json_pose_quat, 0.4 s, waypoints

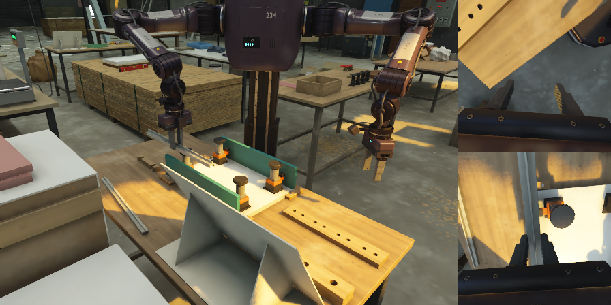R 383 -258 168, 0 0 -100, -81 58 0, 20. L 412 403 153, 0 0 -100, -98 -22 0, 68. Base. Camera 1382 137 625, -89 -18 -42, -20 98 1
{"right": {"position": [0.383, -0.258, 0.168], "rotation": [0.000, -0.458, 0.889, -0.001], "gripper": 0.020}, "left": {"position": [0.412, 0.403, 0.153], "rotation": [0.001, -0.781, 0.625, -0.001], "gripper": 0.068}, "base": [0.000, 0.000, 0.000]}

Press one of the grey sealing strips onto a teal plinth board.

{"right": {"position": [0.346, -0.237, 0.158], "rotation": [-0.001, -0.458, 0.889, 0.002], "gripper": 0.000}, "left": {"rotation": [0.002, -0.781, 0.625, -0.001]}}
